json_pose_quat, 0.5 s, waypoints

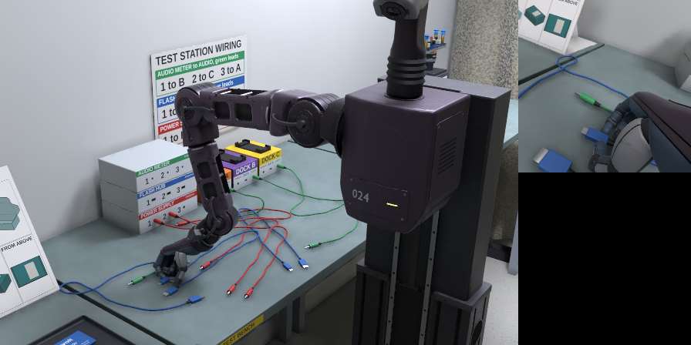R 171 -497 848, 45 4 -89, 8 -100 0, 4, tips 15 26 90, 16 49 92, 5 36 62, -9 34 55, -18 33 50. Base. Camera 1061 496 1642, -72 -58 -37, -63 78 1
{"arm": {"position": [0.171, -0.497, 0.848], "rotation": [0.012, -0.971, -0.040, -0.234], "gripper": 0.004, "thumb": [0.015, 0.026, 0.090], "index": [0.016, 0.049, 0.092], "middle": [0.005, 0.036, 0.062], "ring": [-0.009, 0.034, 0.055], "little": [-0.018, 0.033, 0.050]}, "base": [0.000, 0.000, 0.000]}

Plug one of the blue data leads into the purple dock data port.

{"arm": {"position": [0.171, -0.497, 0.847], "gripper": 0.000, "thumb": [0.015, 0.029, 0.090], "index": [0.015, 0.046, 0.091], "middle": [0.005, 0.037, 0.057], "ring": [-0.009, 0.034, 0.051], "little": [-0.017, 0.033, 0.046]}}
